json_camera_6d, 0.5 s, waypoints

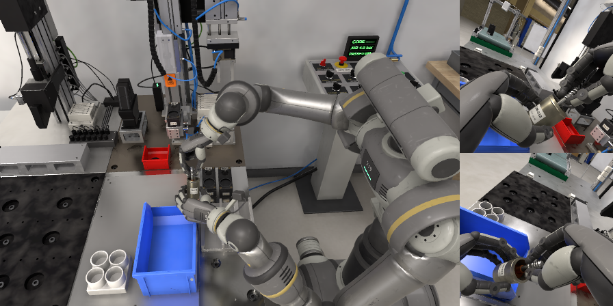R -96 49 856, -1 89 45, -99 -5 9, 0, tips 13 33 104, 20 48 106, 5 42 104, -8 33 51, -18 33 46. L -98 97 862, -19 -43 88, 98 1 21, 28, tips 12 -18 104, 18 -59 105, 4 -59 105, -11 -59 102, -23 -54 92. Camera 836, 0 -73 -68
{"right": {"position": [-0.096, 0.049, 0.856], "rotation": [-0.101, 0.444, -0.891, -0.995, -0.051, 0.088], "gripper": 0.000, "thumb": [0.013, 0.033, 0.104], "index": [0.020, 0.048, 0.106], "middle": [0.005, 0.042, 0.104], "ring": [-0.008, 0.033, 0.051], "little": [-0.018, 0.033, 0.046]}, "left": {"position": [-0.098, 0.097, 0.862], "rotation": [0.096, -0.903, -0.418, 0.978, 0.006, 0.210], "gripper": 0.028, "thumb": [0.012, -0.018, 0.104], "index": [0.018, -0.059, 0.105], "middle": [0.004, -0.059, 0.105], "ring": [-0.011, -0.059, 0.102], "little": [-0.023, -0.054, 0.092]}}

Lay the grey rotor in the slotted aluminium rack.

{"right": {"position": [-0.093, -0.007, 0.841], "rotation": [-0.101, 0.444, -0.890, -0.995, -0.051, 0.087], "gripper": 0.000, "thumb": [0.015, 0.043, 0.100], "index": [0.018, 0.038, 0.101], "middle": [0.005, 0.041, 0.103], "ring": [-0.008, 0.034, 0.048], "little": [-0.018, 0.035, 0.043]}, "left": {"position": [-0.098, 0.097, 0.862], "rotation": [0.096, -0.903, -0.418, 0.978, 0.007, 0.210], "gripper": 0.013, "thumb": [0.013, -0.044, 0.095], "index": [0.017, -0.044, 0.101], "middle": [0.003, -0.051, 0.103], "ring": [-0.010, -0.056, 0.101], "little": [-0.023, -0.055, 0.092]}}
